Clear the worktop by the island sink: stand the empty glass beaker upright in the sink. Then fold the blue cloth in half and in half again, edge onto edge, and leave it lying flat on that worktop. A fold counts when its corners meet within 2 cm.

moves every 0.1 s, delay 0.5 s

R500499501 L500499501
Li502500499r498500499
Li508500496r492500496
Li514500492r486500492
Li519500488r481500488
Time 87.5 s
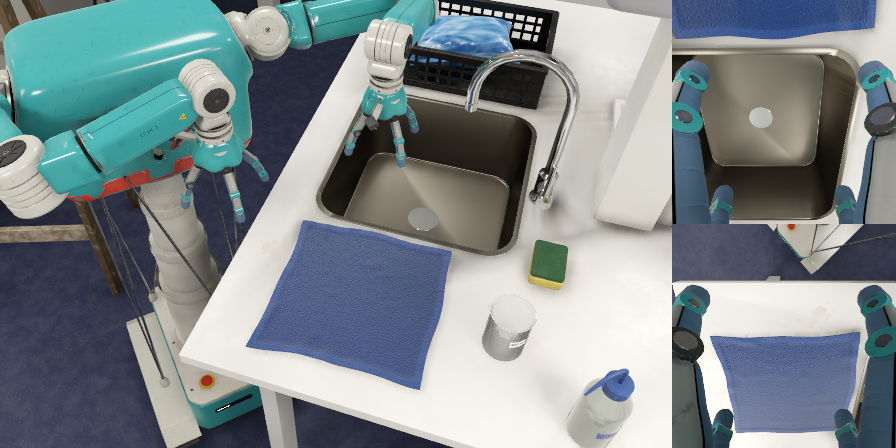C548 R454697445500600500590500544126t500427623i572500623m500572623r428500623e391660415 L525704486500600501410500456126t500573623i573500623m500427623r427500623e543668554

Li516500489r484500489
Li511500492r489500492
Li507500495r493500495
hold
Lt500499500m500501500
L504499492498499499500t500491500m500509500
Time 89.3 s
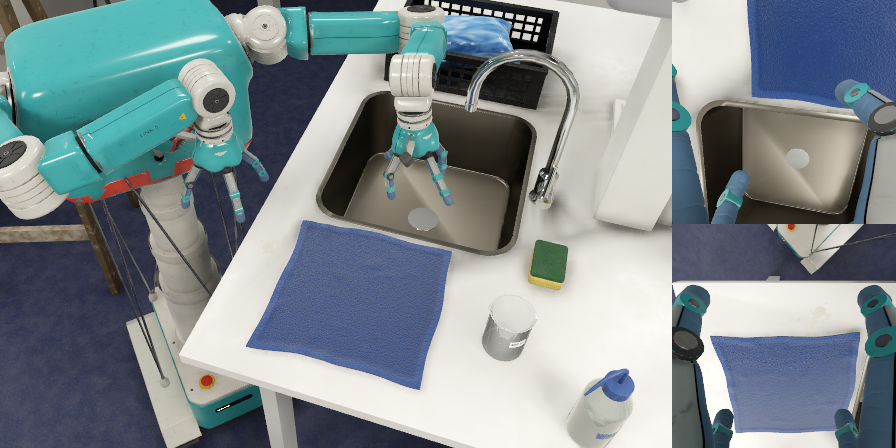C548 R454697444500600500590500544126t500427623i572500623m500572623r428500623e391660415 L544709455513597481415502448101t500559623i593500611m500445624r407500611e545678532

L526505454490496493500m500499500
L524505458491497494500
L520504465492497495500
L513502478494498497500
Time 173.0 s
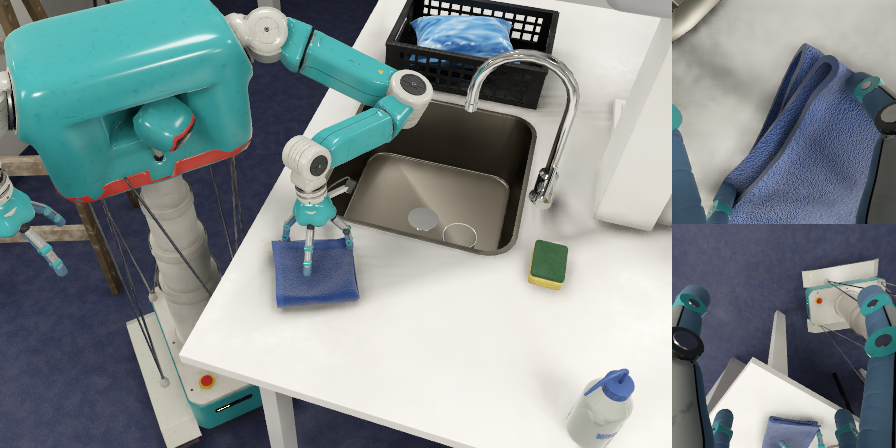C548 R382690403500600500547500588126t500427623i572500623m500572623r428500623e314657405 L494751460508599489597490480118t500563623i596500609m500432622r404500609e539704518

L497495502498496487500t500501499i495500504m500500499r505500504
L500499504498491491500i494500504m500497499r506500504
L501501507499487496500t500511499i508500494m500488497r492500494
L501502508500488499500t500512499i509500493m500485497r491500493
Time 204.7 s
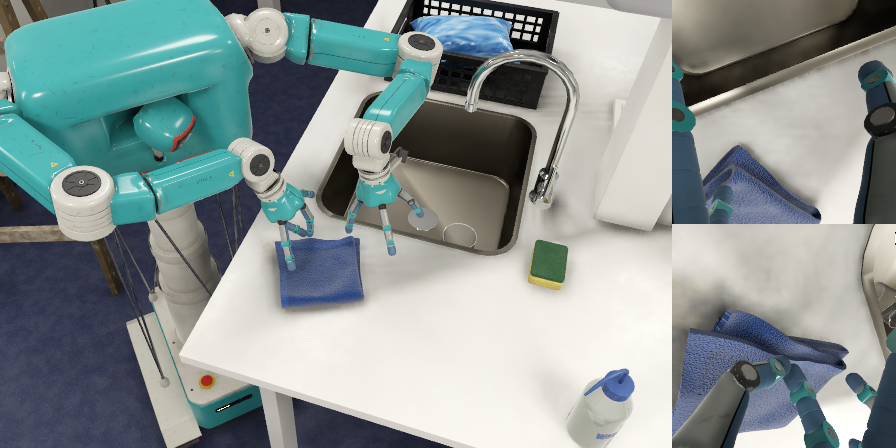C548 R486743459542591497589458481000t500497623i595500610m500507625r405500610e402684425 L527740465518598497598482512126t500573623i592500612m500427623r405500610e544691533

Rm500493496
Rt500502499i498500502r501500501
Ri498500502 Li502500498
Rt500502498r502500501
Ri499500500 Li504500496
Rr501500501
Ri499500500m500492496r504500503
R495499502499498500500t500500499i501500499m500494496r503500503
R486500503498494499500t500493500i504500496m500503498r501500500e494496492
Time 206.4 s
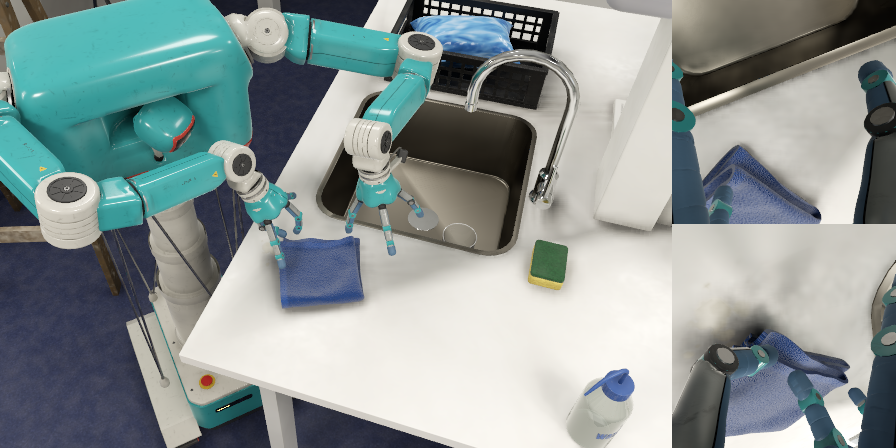C548 R477745461545590499589455496024t500481623i592500613m500518623r409500613e397683419 L527740465518598497598482512126t500573623i592500612m500427623r405500610e544691533

R507500500
Ri503500497
hold
Li502500498
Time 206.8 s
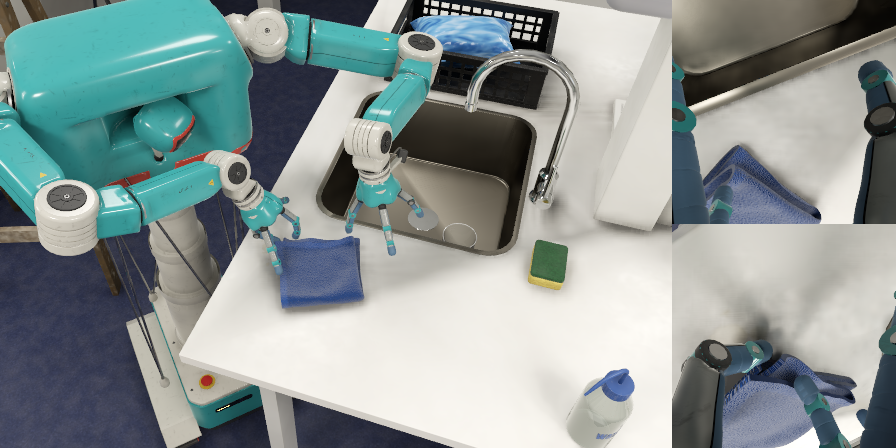C548 R477750461545589499589455498028t500479623i595500610m500520624r406500611e397686419 L527740465518598497598482512126t500573623i592500612m500427623r405500610e544691533

Ri502500498
Rt500505500m500496500 Li504500496
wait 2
Rt500505500m500496500
Rt500505500m500496500
Rm500496500
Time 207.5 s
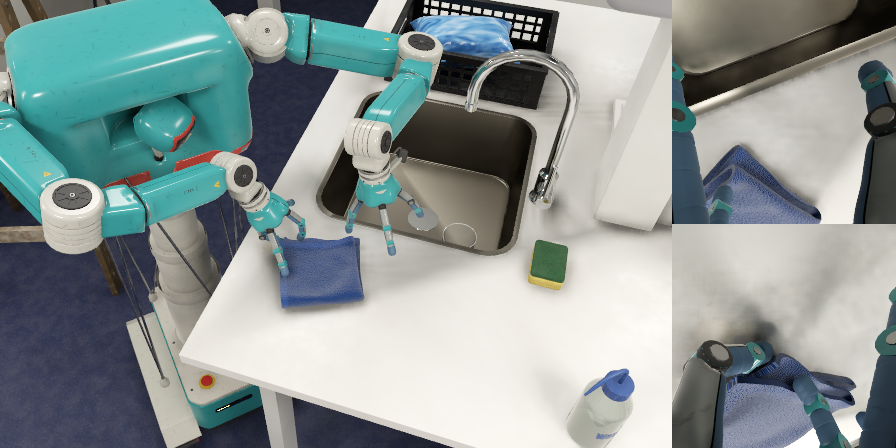C548 R479751461545589499589455498026t500480623i594500611m500519623r407500611e398687420 L527740465518598497598482512126t500573623i591500613m500427623r405500610e544691533

Rt500505500m500496500
Rt500505500m500496500 Li502500498
Rt500505500m500496500
Rt500505500m500495500 Li504500496
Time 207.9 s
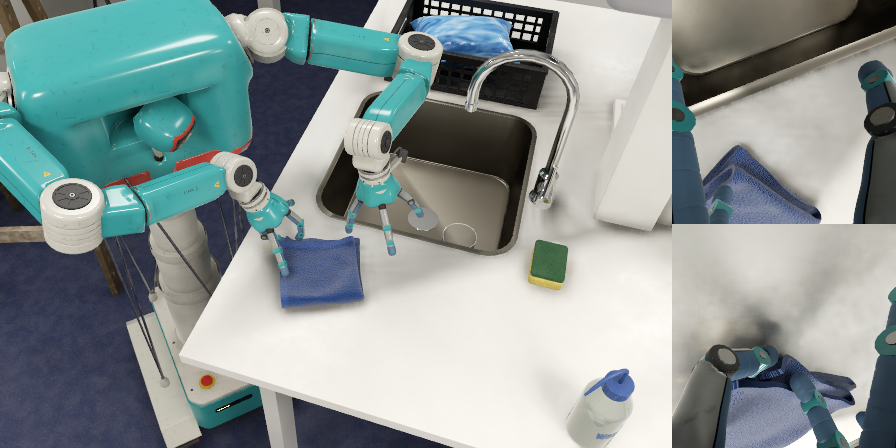C548 R479751461545589499589455498015t500486623i594500611m500515623r407500611e398687420 L527740465518598497598482512126t500573623i592500612m500427623r405500610e544691533

R500498501t500505500m500495500
Rt500505500m500495500
Rt500507499m500493499
Rm500491501
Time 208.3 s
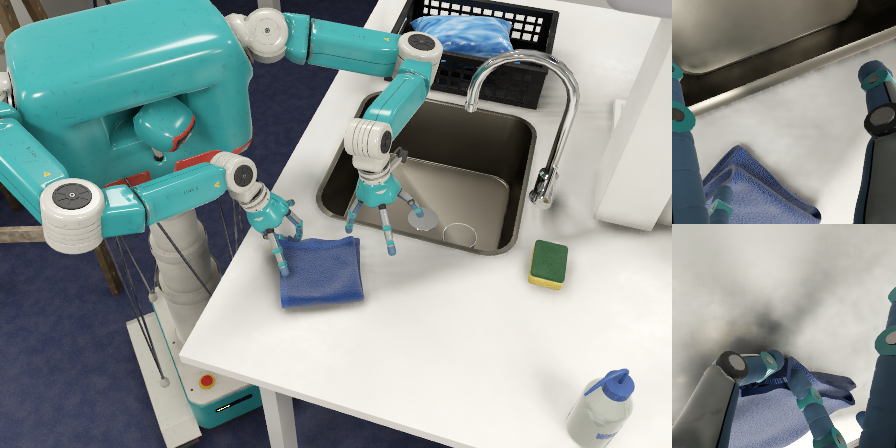C548 R479751461545589499589455498005t500492623i594500611m500511623r407500611e398687420 L527740465518598497598482512126t500573623i592500612m500427623r405500610e544691533

Rt500506497m500490499
Rt500511494i502500498m500486492r498500498 Li502500498
Rt500514492i499500501m500481487r501500501
Rt500516491i496500503m500479485r504500503 Li504500496
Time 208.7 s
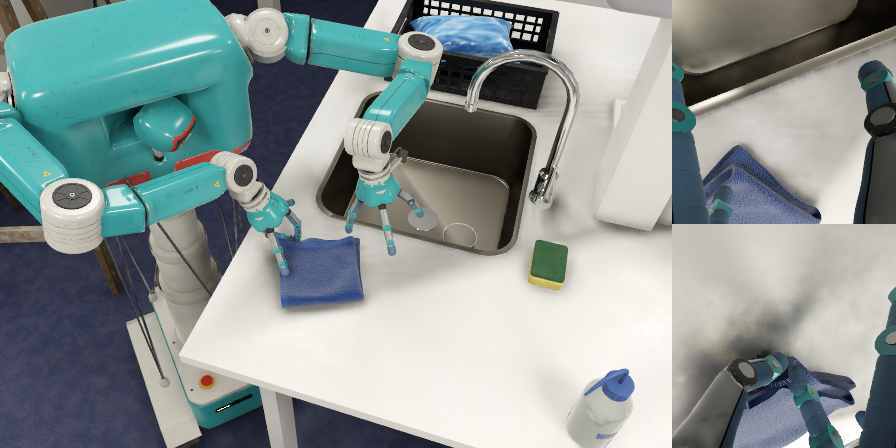C548 R479750461545589499589455498001t500495625i593500611m500510625r407500611e398687420 L527740465518598497598482512126t500573623i592500612m500427623r405500610e544691533

Rt500514492i495500504m500478486r505500504
Ri494500504r506500504
Ri494500504r505500504
Rr505500504
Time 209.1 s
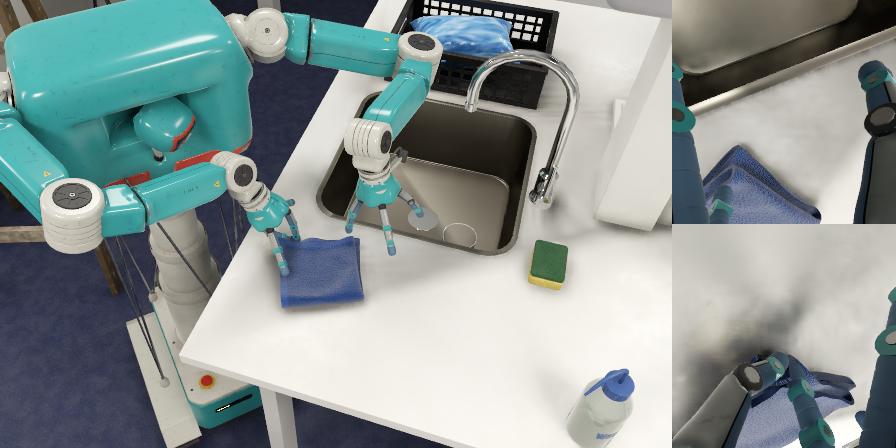C548 R479750461545589499589455498000t500496625i593500611m500509628r407500611e398687420 L527740465518598497598482512126t500573623i592500612m500427623r405500610e544691533

Ri495500503r506500504
R499499500500502500500i495500503r503500502 L497500499i502500498
R499499500500505499500i495500503 L491503494
R499499501500509497500i496500502r502500501 L488506491i504500496
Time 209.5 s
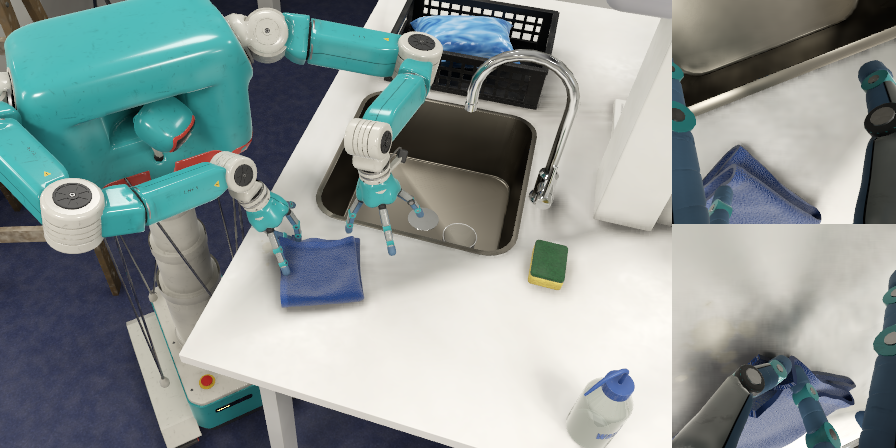C548 R479750461545589499589455498000t500498624i586500616m500511627r412500615e398687420 L527740465518598497598482512126t500573623i592500612m500427623r405500610e544691533

R498499501500512496500 L489508492
R497499501499514497500 L493509496
R498498501499515496500i498500501r503500501e505501505 L496510499
R498498502499515496500i498500501r503500502 L499508500
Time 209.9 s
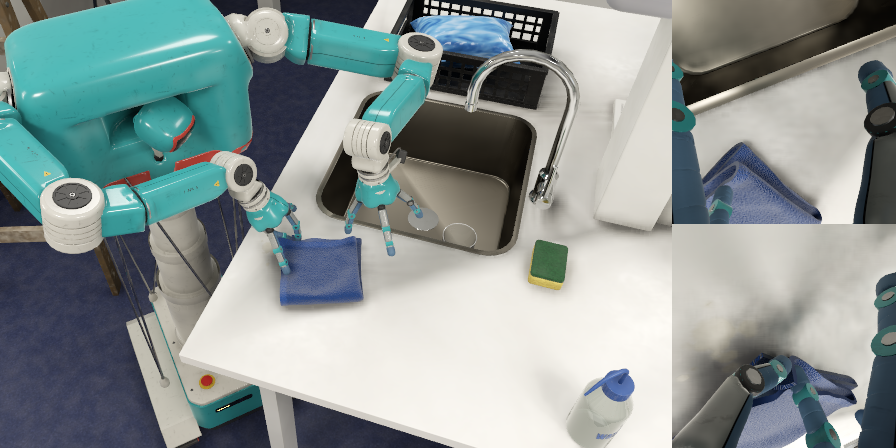C548 R479750461545589498589455496000t500498624i582500619m500511627r415500618e398687420 L526741465518598497598482512126t500573623i592500612m500427623r405500610e544691533

R498498501500515496500r503500502 L500504500
R498499500500513496500r504500502
R499499501499511497500i499500500r501500500 Li502500498
R499499501499507498500
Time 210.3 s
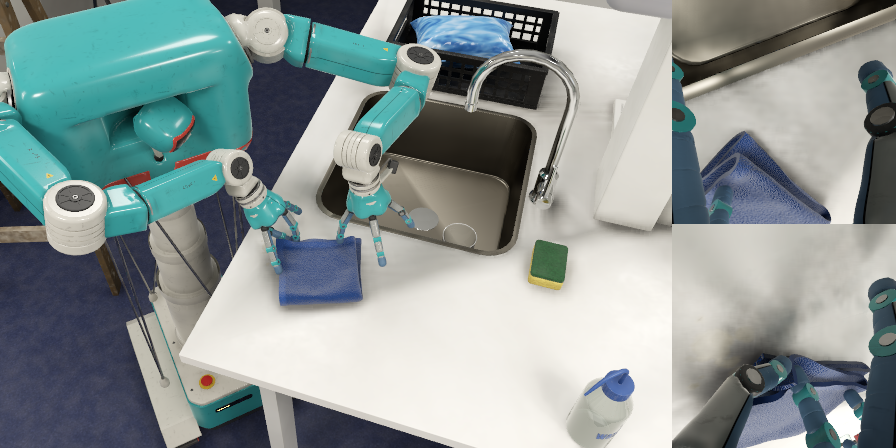C548 R478750460548587489584450480000t500498624i579500621m500511627r417500619e399688421 L522745462518598497598482512126t500573623i592500612m500427623r405500610e543695528

R499498501500503499500i499500500r501500500 Li504500496
Ri499500500r503500501
R500499500
hold
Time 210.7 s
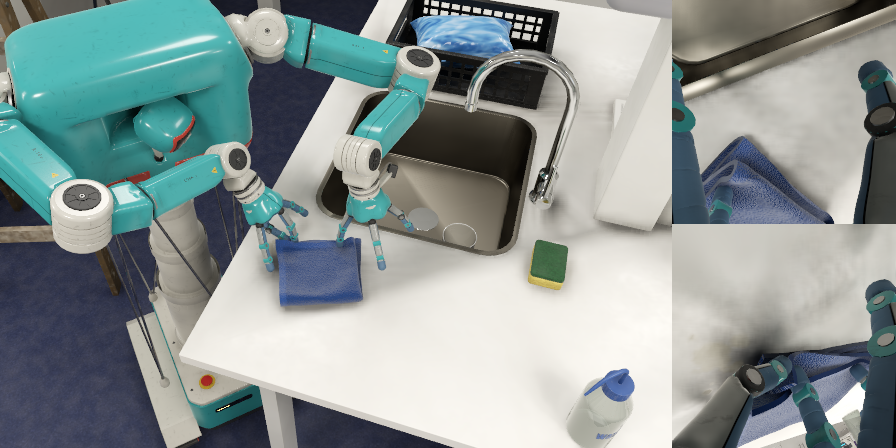C548 R478750460550584478575445464000t500499624i577500621m500511627r421500621e400690423 L522747461518598497598482512126t500573623i592500612m500427623r405500610e543696528

hold
Lm500501501
L499499501i502500498
hold
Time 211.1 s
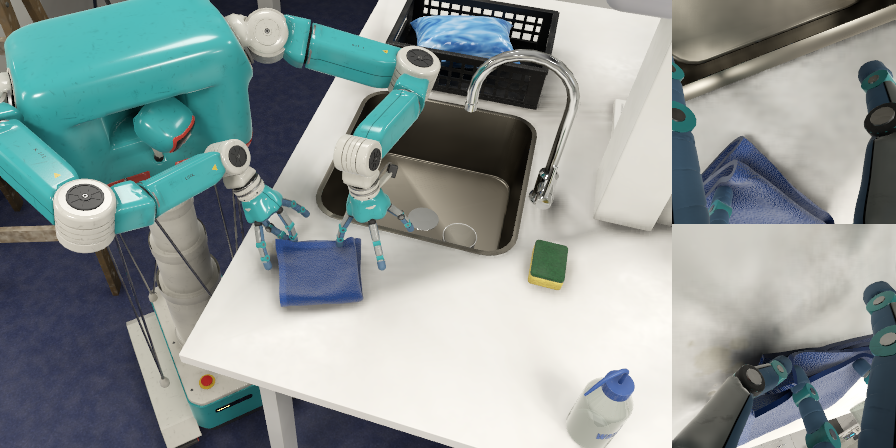C548 R478750460550583476573444461000t500499624i575500622m500511627r423500621e401691424 L522747461518598497598482512126t500573623i592500612m500427623r405500610e543696528

L500500501i504500496
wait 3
Lm500501500
hold
Li502500498
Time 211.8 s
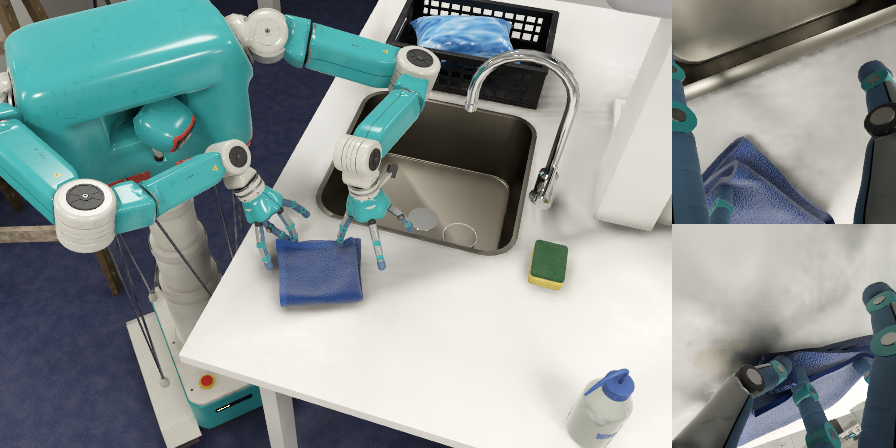C548 R478750460550583476573444461000t500499624i575500622m500511627r424500621e401691424 L522747462518598497598482512126t500573623i592500612m500427624r405500610e543696528

hold
L500500500i504500496m500501500
L501502501
L503503501
L507501502m500501500
L509499503
L510498503
L509499502m500504502
L505499501i502500498m500505502
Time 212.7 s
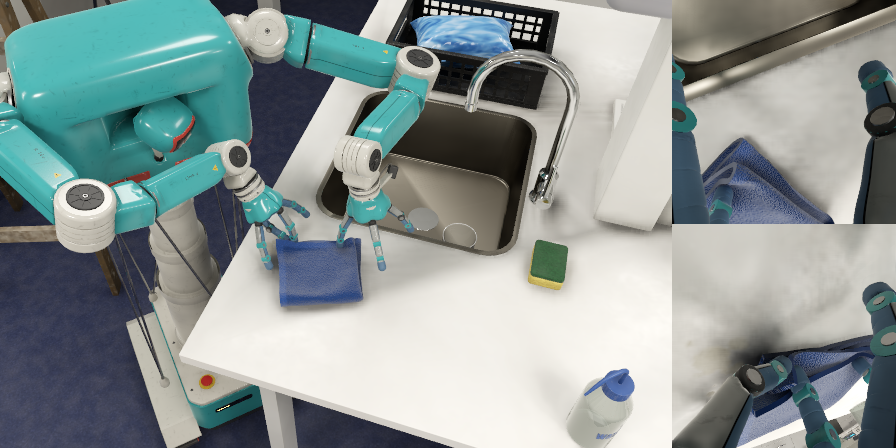C548 R478750460550583476573444461000t500499624i575500622m500511627r424500621e401691424 L523748462518598497598483512126t500573623i592500612m500427623r405500610e543697528

Lm500505503
L500499501i504500496m500506503
Lm500506503
Lm500507503
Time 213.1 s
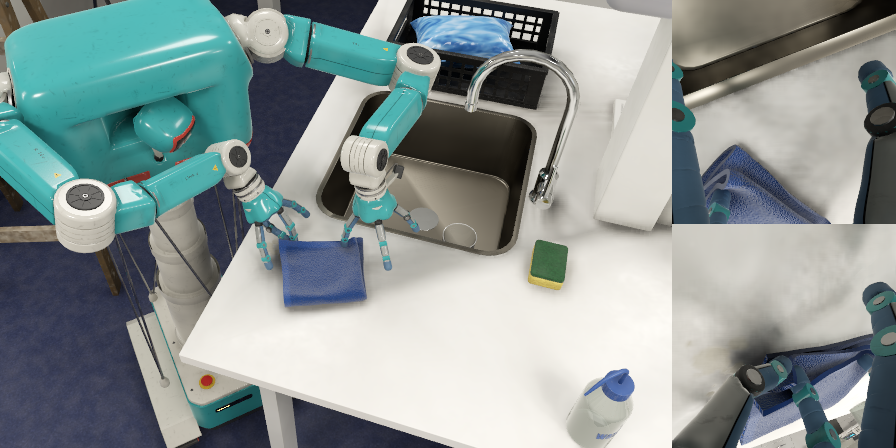C548 R478750460550583476573444461000t500499624i575500622m500511627r424500621e401691424 L527748462518598497598483512126t500573623i592500612m500425622r405500610e543695531

R500499498
R501500495
R501501495 Lm500506502
R500502497
Li502500498
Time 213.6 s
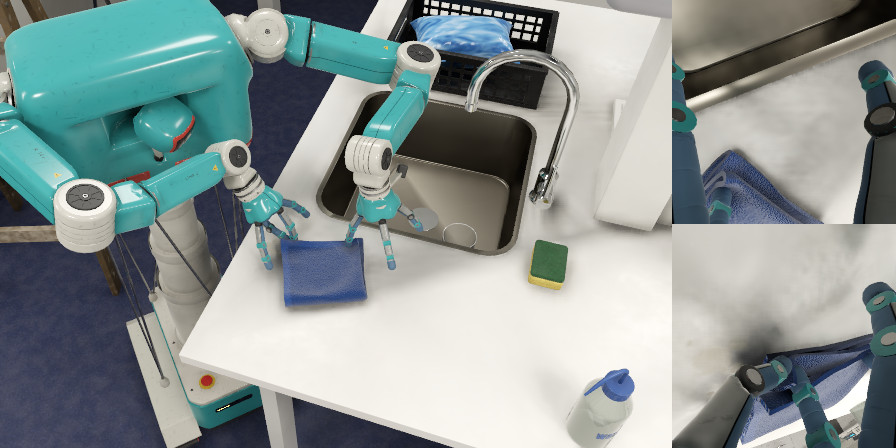C548 R478750460550583476573444461000t500499624i575500622m500511627r424500621e401691424 L527748463518598497598483512126t500573623i592500612m500426623r405500610e544695531

hold
Li504500496
hold
Lm500504501
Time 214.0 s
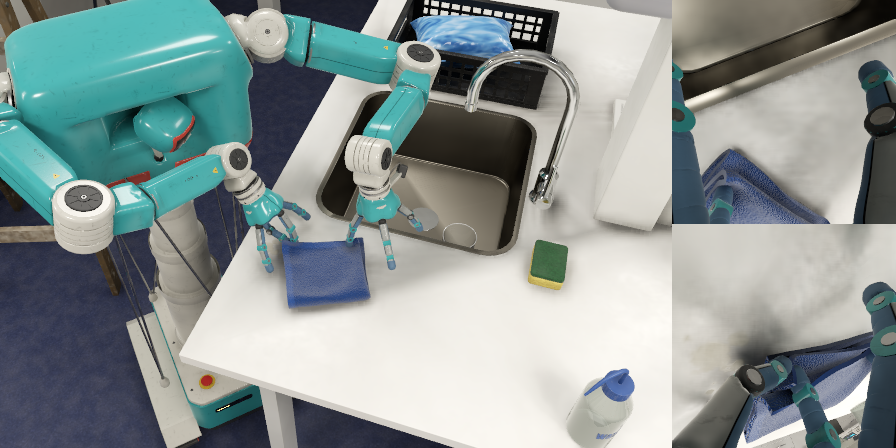C548 R478751459550583476573444461000t500499624i575500622m500511627r424500621e400691423 L527748463518598497598483512126t500573623i592500612m500428623r405500610e544695531

hold
R500499501
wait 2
L503499501i502500498
L506500502
L507500503i504500496m500504502
L506499503
hold
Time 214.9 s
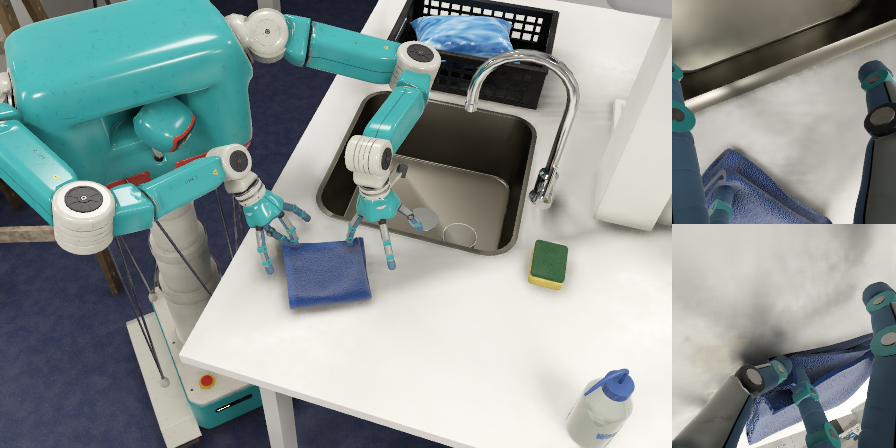C548 R478751458550583476573444461000t500499624i575500622m500511627r424500621e400691423 L527748463518598497598483512126t500573623i592500612m500428623r405500610e544695531

hold
hold
R499496501t500510494i503500499m500480488r498500499
R499493502t500500497i509500495m500490492r491500495 Li502500498
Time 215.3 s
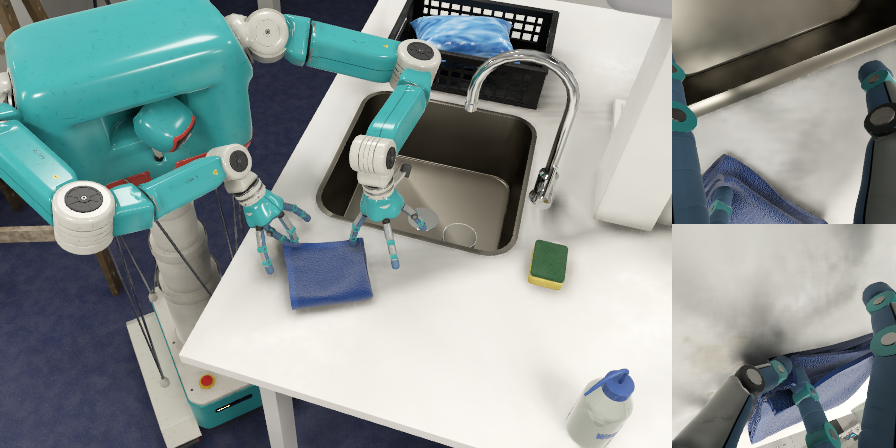C548 R478751458550583476573444461000t500499624i575500622m500511627r424500621e400691423 L530748463518598497598483512126t500573623i592500612m500426623r405500610e544695533

R499489503t500490499i517500490m500500495r486500492
R499487504t500487500m500503497r484500490 Lm500505502
R499486504t500486500i511500493m500504497r487500490 Li502500498
R499487503t500493500i507500494
R499491502t500498500i505500496m500502500
